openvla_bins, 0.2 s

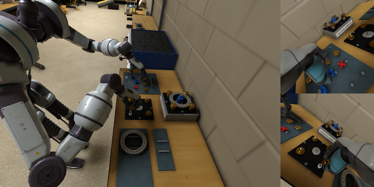R -59 83 888, -9 74 66, 98 -5 19, 17, tips 21 38 153, 34 74 155, 9 76 154. L -28 -141 1168, -8 75 66, -97 -21 11, 56, tips 21 -20 153, 34 -96 154, 9 -97 154. Base. Camera 1554, 8 -74 -66

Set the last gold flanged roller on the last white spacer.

127 132 134 128 127 127 4 128 128 128 128 128 128 128 128 128 128 130 139 128 127 127 121 128 128 128 128 128 128 128 128 128 128 128 128
